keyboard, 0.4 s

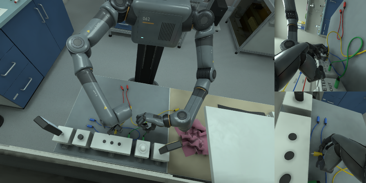R -61 766 189, 26 90 -35, -70 42 57, 0, tips 18 33 107, 25 55 109, 6 45 63, -14 43 56. L 67 697 186, -56 72 -42, 79 30 -53, 11, tips 17 -27 108, 26 -66 109, 6 -44 75, -13 -40 67. Base. Camera 793, 6 86 50, 100 -7 0

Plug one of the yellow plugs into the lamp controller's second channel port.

R> a1 s2 x1 thumb -1 -7 4 index 0 6 5 middle 0 0 -1 L> x1
